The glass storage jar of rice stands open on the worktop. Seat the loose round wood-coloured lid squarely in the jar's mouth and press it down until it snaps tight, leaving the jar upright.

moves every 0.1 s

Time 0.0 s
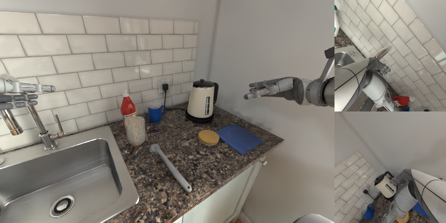C529 R568538361422536552559511580104t509490633i525612635m507613635r489613631e640581281 L413531341549526583586467460104t509510633i525388635m507387635r489387631e357560245

R500499498 L500499498
Ri499500500m500498500
Ri497500500m499479498r500489501
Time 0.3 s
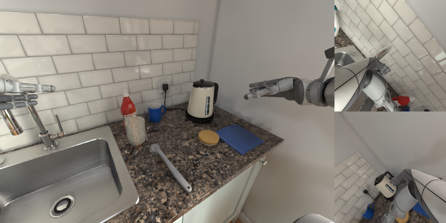C529 R568538360422536552559511580104t509490633i524612635m507611635r489613631e640581281 L413531341549526583586467460104t509510633i525388635m507387635r489387631e357560245

Ri494500500m498453484r499455493
Ri493500499m500442458r499437468
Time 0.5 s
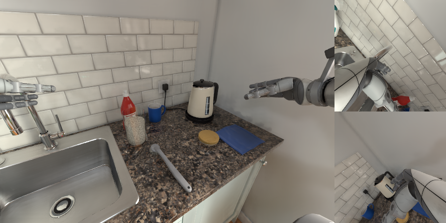C529 R568538360422536552559511580088t509490633i520612635m505576626r488582629e640581281 L413531341549526583586467460104t509510633i525388635m507387635r489387631e357560245

Rm501458454r500447443
Rm502483467r501476449
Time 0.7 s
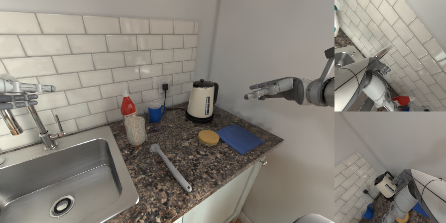C529 R568538360422536552559511580074t509490633i517612634m506548591r488544587e640581281 L413531341549526583586467460104t509510633i525388635m507387635r489387631e357560245

Rm501496487r501495477
Rm500499493r501499493
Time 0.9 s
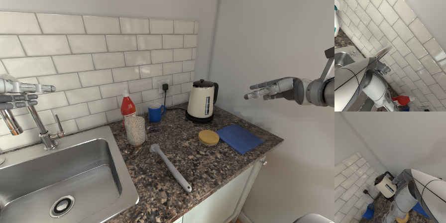C529 R568538360422536552559511580073t509490633i517612634m507547585r489543575e640581281 L413531341549526583586467460104t509510633i525388635m507387635r489387631e357560245

Rm500500495r500500497
hold
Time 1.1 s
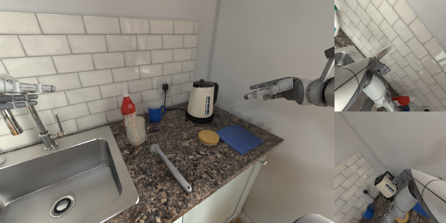C529 R568538360422536552559511580073t509490633i517612634m506547581r489543572e640581281 L413531341549526583586467460104t509510633i525388635m507387635r489387631e357560245

R498504499499501499500
R496515500498504497500
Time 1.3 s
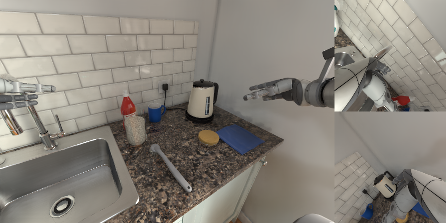C529 R568539361423537552559511580073t509490633i517612634m507547580r489543571e641581281 L413531341549526583586467460104t509510633i525388635m507387635r489387631e357560245

R493528501496508495500
R492538502494511493500
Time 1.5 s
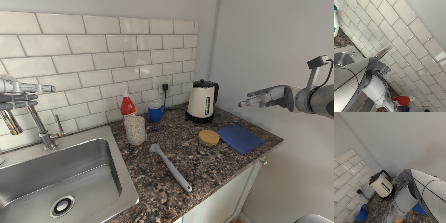C529 R566547362429543556565511575074t509490633i517612634m507547580r489543571e641581280 L413531341549526583586467460104t509510633i525388635m507387635r489387631e357560245

R491543502492512492500
R490544503492512492500
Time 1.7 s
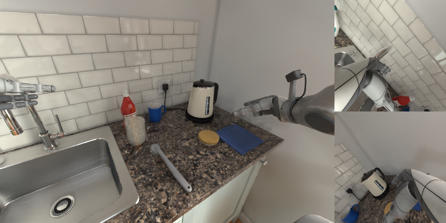C529 R565558363437550559572512568074t509490633i517612634m507547580r489543571e642578280 L413531341549526583586467460104t509510633i525388635m507387635r489387631e357560245

R490542505492513491500
R490540506492513491500
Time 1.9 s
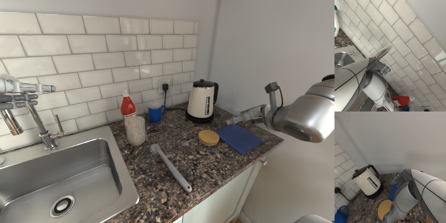C529 R564565364443555561578511562074t509490633i517612634m507547580r489543571e642573284 L413531341549526583586467460104t509510633i525388635m507387635r489387631e357560246

R490540508492512491500
R489541510492512492500e490452542
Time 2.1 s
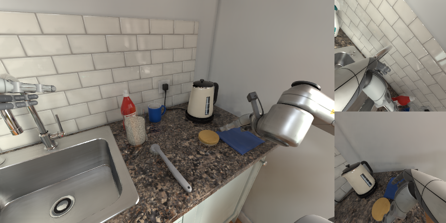C529 R561576367454563563585509553074t509490633i517612634m507547580r489543571e641565290 L413531341549526583586467460104t509510633i525388635m507387635r489387631e357560245

R489540512492512492500e482442548
R489538513493511492500e473433551
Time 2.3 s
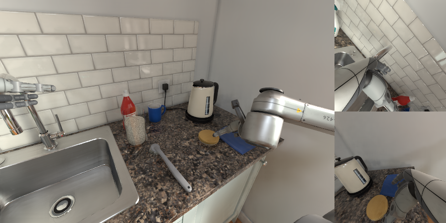C529 R560583369461567563588507547074t509490633i517612634m507547580r489543571e637554300 L413531341549526583586467460104t509510633i525388635m507387635r489387631e357560245

R491532513494509493500e465429547
R494522509495507495500e462432536
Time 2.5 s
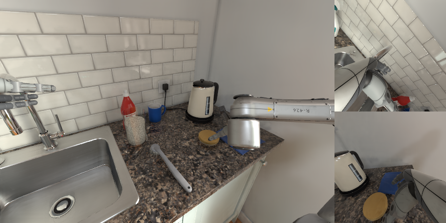C529 R558591372469571563592504540074t509490633i517612634m507547580r489543571e630539310 L413531341549526583586467460104t509510633i525388635m507387635r489387631e357560245

R497512505496505497500e468446523
R500504501e482472510
